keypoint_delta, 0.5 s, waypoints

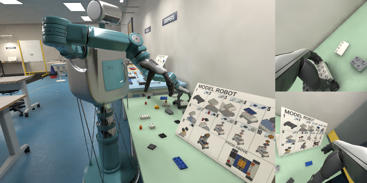R 78 177 636, 0 100 0, 84 0 -55, 96, tips 15 -12 123, 21 106 124, 4 106 125. L 332 410 1117, 2 100 -1, -98 2 -18, 57, tips 14 -10 124, 24 -82 125, 7 -82 124. Base. Camera 458, -1 27 96, 100 4 0

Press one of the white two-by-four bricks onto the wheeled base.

R502500500499500500499501500 L500515501512499505483501500t504456488i498521497m499522495
